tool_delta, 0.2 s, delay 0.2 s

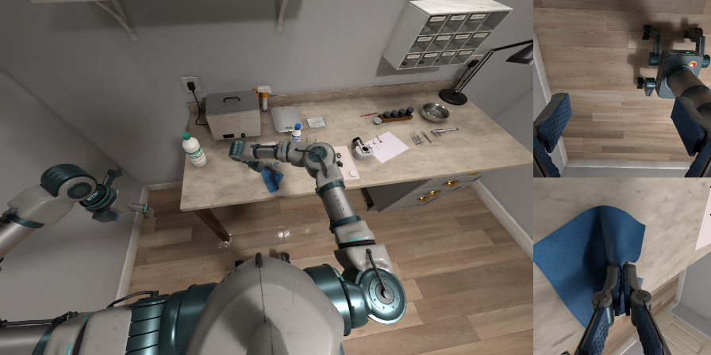R 31 712 477, 64 76 11, 75 -65 11, 2. L -421 553 188, 0 100 0, 99 0 14, 96. Base. Camera 1669, 0 86 52, 100 0 0

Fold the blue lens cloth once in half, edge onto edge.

R480480502485514486498 L500500500500500500500
